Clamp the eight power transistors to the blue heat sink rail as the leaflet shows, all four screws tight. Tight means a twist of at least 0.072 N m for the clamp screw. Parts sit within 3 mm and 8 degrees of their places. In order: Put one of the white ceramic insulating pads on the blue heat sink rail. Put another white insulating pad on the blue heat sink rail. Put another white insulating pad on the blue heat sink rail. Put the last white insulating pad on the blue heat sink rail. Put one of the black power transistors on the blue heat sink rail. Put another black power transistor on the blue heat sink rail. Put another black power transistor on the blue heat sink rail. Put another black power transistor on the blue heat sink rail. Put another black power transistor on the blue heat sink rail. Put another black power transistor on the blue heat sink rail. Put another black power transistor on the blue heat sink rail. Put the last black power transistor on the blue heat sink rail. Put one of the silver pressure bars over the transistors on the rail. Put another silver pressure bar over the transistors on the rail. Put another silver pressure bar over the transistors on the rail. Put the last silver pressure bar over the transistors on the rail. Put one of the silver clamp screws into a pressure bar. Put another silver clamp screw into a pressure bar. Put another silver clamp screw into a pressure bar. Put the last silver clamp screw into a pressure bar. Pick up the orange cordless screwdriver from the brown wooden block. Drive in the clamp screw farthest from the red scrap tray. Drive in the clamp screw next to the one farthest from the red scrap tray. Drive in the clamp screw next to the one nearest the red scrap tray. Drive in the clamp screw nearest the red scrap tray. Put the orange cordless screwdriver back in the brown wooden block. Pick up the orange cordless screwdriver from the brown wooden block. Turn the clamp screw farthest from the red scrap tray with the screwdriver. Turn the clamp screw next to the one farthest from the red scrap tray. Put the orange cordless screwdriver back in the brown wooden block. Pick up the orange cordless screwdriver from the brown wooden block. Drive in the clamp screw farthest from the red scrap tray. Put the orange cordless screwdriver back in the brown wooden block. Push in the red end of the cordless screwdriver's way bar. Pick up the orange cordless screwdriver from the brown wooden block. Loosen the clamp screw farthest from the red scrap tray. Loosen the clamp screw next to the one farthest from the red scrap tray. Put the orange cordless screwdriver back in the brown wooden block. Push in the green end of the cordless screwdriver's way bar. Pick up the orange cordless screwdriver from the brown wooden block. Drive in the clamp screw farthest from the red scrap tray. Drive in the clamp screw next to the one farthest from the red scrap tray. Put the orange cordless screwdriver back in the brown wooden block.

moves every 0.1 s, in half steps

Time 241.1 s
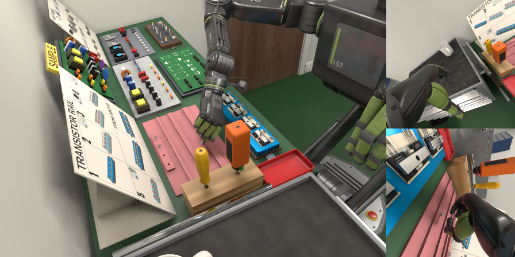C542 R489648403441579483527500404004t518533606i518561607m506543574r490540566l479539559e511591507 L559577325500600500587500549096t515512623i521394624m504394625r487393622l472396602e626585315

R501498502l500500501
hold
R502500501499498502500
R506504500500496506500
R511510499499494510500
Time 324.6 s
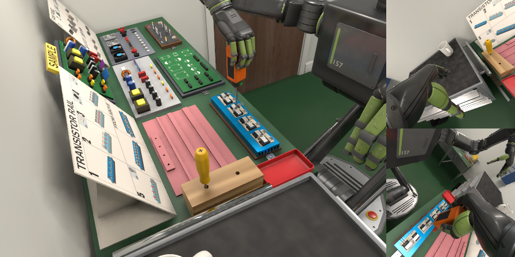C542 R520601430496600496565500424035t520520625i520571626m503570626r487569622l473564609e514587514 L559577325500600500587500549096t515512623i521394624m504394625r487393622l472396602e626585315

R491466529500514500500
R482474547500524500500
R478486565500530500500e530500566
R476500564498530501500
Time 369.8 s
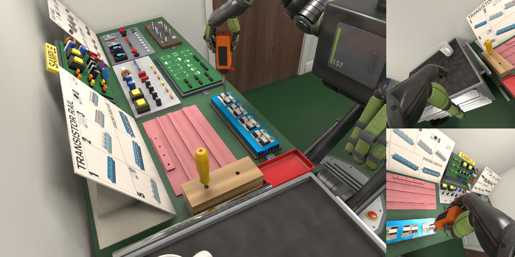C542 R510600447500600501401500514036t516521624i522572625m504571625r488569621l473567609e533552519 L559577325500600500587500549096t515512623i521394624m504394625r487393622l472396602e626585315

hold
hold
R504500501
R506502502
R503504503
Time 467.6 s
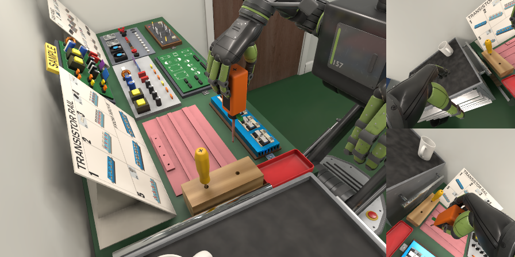C542 R512589381500600499418499443036t516521624i522572625m504572625r487568622l472568610e523558468 L559577325500600500587500549096t515512623i521394624m504394625r487393622l472396602e625585315

R498496583500460500500e469522597
R497498585501460498500t502540484e473528596
R497498585501462498500e479534592
R497498585500462500500e486534588
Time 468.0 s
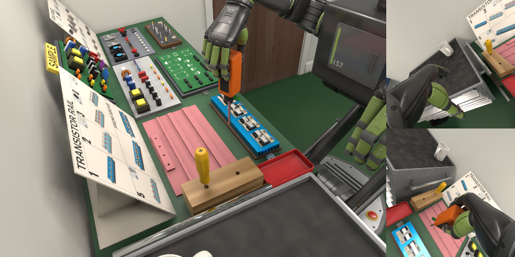C542 R511589399500600499439499421036t516521624i522572625m504572625r487568622l472568610e517564489 L559577325500600500587500549096t515512623i521394624m504394625r487393622l472396602e626585315

R497502585502462501500e493536586
R498504583500462500500
R498504583501462498500
R498504583501462498500
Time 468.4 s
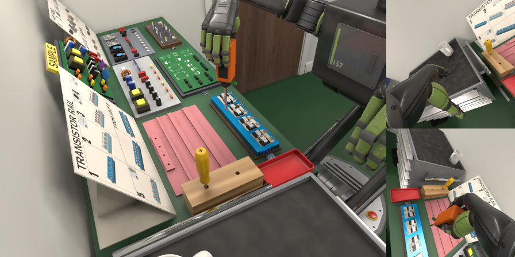C542 R511591417500600499464499407036t516521624i522572625m504572625r487568622l472568610e516573508 L559577325500600500587500549096t515512623i521394624m504394625r487393622l472396602e626585315

R500506584500462500500
R504508583502462501500
R509512580502462501500
R509518580501462498500t501540484r502494498
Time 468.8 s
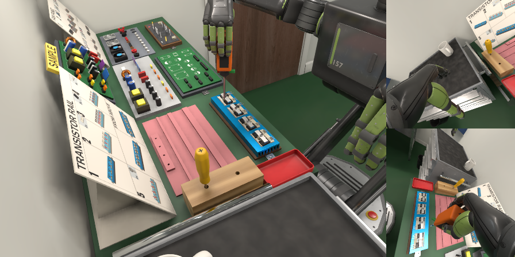C542 R512594435500600499492499400036t516521624i522572625m505572625r487568622l472568610e519582523 L559577325500600500587500549096t515512623i521394624m504394625r487393622l472396602e626585315

R505522579501466498500e526530558
R506522564502478501500
R509520545502490501500
R508512521
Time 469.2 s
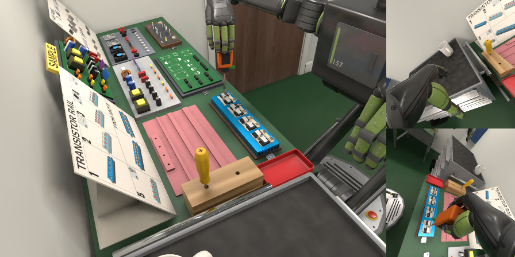C542 R513599448500600500507500400036t515521624i522572625m505572625r488569621l472568610e525588534 L559576325500600500587500549096t515512623i521394624m504394625r487393622l472396602e626585315

hold
hold
hold
R501496502500500500500
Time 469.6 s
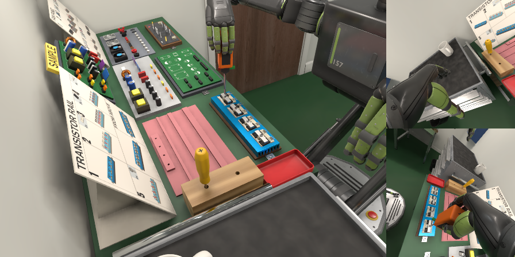C542 R513599448500600500506500400036t515521624i522572625m505572625r488569621l472568610e525588534 L559577325500600500587500549096t515512623i521394624m504394625r487393622l472396602e626585315

hold
R500496500501500498500
R495498496499500496500
R493500496499500496500
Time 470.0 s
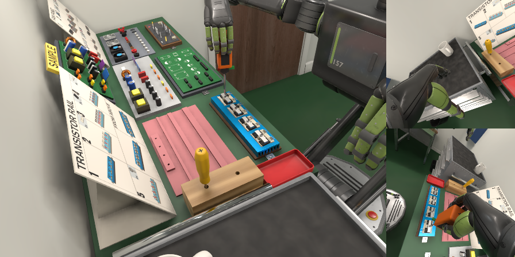C542 R512600447503600500506499400036t515521624i522572625m505572625r488569621l472568610e525588534 L559577325500600500587500549096t515512623i521394624m504394625r487393622l472396602e626585315

R498500499
R502498501
hold
R502496501
hold
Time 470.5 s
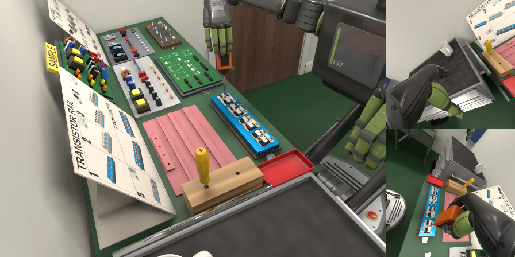C542 R512600447503600500507500400036t515521624i522572625m505572625r488569621l472568610e525588534 L559577325500600500587500549096t515512623i521394624m504394625r487393622l472396602e626585315

hold
hold
hold
R504496499
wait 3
R503494503
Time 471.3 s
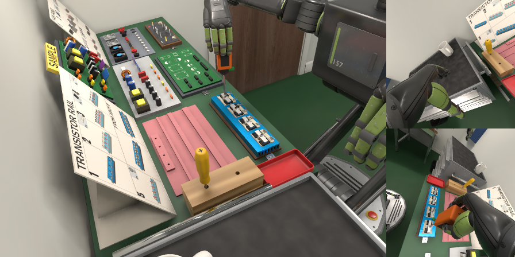C542 R512600447503600500506500400036t515521624i522572625m505572625r488569621l472568610e525588534 L559577325500600500587500549096t515512623i521394624m504394625r487393622l472396602e626585315

hold
hold
R504496501
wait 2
R502498501
